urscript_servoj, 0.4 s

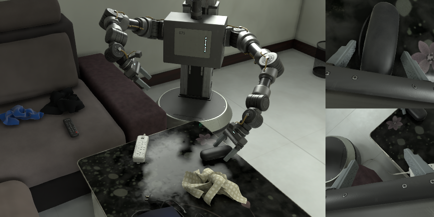R joints 117 23 -120 66 -39 66 -120, 628 -120 265, -17 69 -71, 97 23 -1, 97. L joints 92 32 -124 58 -17 31 -96, 749 265 19, 38 -56 -74, -83 -56 0, 95. Torso joints 287. Camera 2007 321 1026, -82 -22 -53, -26 97 0
servoj([2.0346, 0.4081, -2.0926, 1.1525, -0.6796, 1.1465, -2.0945]) # right
rq_move(31) # right
servoj([1.6111, 0.5602, -2.1718, 1.0069, -0.2940, 0.5497, -1.6760]) # left
rq_move(34) # left
set_torso([0.287])

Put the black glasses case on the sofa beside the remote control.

servoj([2.0332, 0.3844, -2.0920, 1.1441, -0.6724, 1.1549, -2.0972]) # right
servoj([1.6063, 0.5604, -2.1711, 1.0073, -0.2917, 0.5457, -1.6768]) # left
